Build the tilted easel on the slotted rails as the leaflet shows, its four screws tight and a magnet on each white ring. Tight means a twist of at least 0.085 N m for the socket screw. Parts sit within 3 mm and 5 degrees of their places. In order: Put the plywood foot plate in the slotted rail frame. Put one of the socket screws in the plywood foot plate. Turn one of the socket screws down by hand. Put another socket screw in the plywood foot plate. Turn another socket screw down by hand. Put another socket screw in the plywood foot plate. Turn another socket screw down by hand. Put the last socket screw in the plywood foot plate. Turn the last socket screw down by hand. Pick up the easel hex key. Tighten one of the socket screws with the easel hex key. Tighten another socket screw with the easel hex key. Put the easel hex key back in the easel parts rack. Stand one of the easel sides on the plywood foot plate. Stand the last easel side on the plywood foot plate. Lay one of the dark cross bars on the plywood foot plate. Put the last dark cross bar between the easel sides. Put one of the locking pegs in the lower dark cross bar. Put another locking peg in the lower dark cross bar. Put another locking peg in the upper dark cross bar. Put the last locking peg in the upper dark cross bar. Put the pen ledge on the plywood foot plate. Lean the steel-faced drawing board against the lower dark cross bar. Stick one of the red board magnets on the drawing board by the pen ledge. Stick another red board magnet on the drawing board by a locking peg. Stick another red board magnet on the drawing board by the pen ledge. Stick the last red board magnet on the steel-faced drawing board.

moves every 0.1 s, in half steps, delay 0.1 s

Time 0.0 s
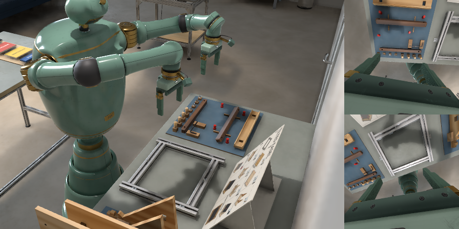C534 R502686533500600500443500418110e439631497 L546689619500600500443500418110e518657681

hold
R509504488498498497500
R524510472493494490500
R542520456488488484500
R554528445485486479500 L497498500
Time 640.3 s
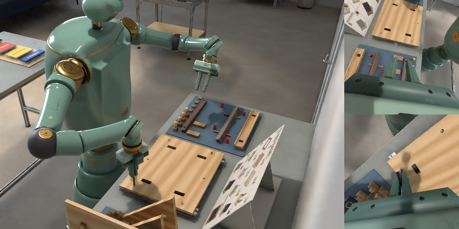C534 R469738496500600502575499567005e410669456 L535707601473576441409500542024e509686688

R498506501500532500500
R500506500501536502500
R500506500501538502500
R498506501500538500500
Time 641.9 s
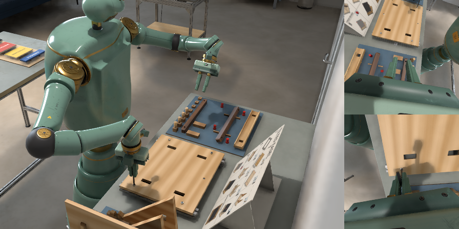C534 R469738496502600502595499468005e409668456 L535707601473576441409500542024e509686688

R498506501500536500500
R498506501500536500500
R498506501500538500500
R500506500501538502500
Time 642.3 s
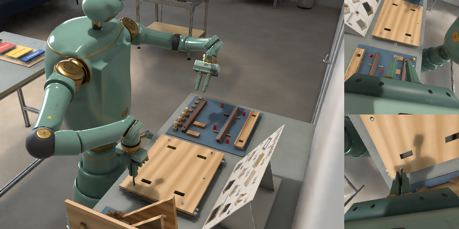C534 R469738496502600501583499444005e409668456 L535707601473576441409500542024e509686688

R500506500501538502500
R500506500501536502500
R500506500500536500500
R499506498502538499500
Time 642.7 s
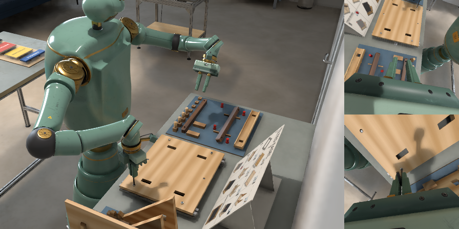C534 R469738496502600501565499424005e410668456 L535707601473576441409500542024e509686688

R499506498502538499500
R498506501500536500500
R498506501498536501500
R500506500501538502500
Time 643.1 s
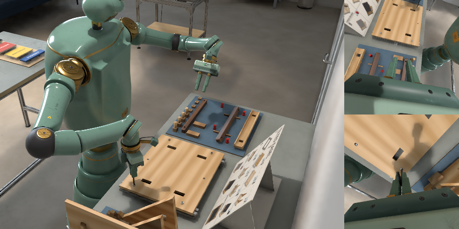C534 R469738496503600500542499409005e409668456 L535707601473576441409500542024e509686688

R499506498503538500500
R498506501500538500500
R498506501500538500500
R500506500501536502500
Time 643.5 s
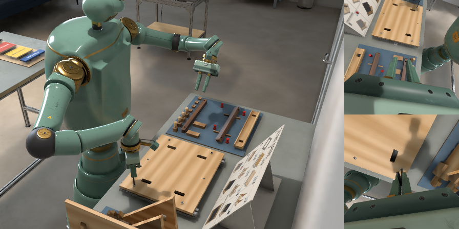C534 R469738496503600499516499401005e409668456 L535707601473576441409500542024e509686688

R499506498503536500500
R498506501500538500500
R497506500500538500500
R499506498501536502500
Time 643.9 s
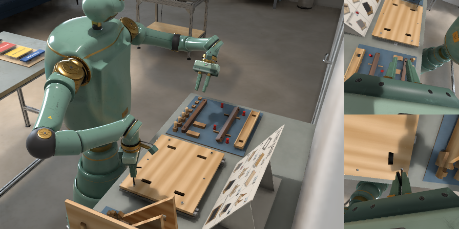C534 R469738496503600499489499401005e409668456 L535707601473576441409500542024e509686688

R500506500501536502500
R497506500500538500500
R498506501500538500500
R498508501500538500500
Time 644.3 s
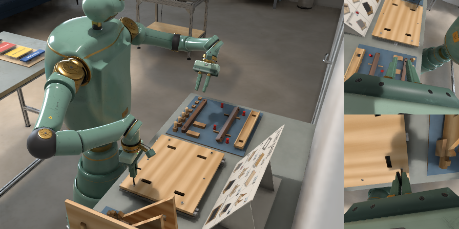C534 R469738496503600499463500407005e410668456 L535707601473576441409500542024e509686688

R499506498501538502500
R499506498503538500500
R497506500502538499500
R497506500500538500500
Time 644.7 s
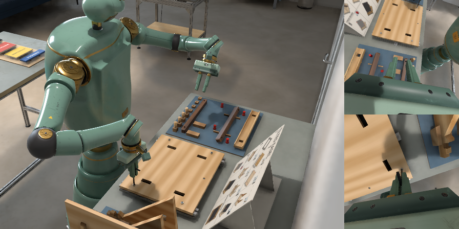C534 R469738496502600499439500421005e410668456 L535707601473576441409500542024e509686688

R497506500500538500500
R500508500501538502500
R500506500501532502500
R500506500500522500500
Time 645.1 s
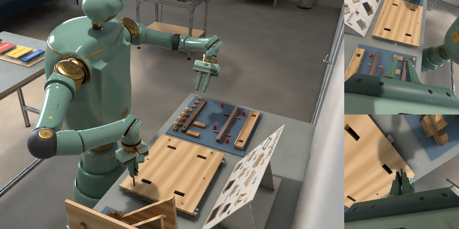C534 R469738496501600499421500439005e410669456 L535707601473576441409500542024e509686688

R499506498500516500500
R499506498500514500500
R499506498500514500500
R499506498500514500500
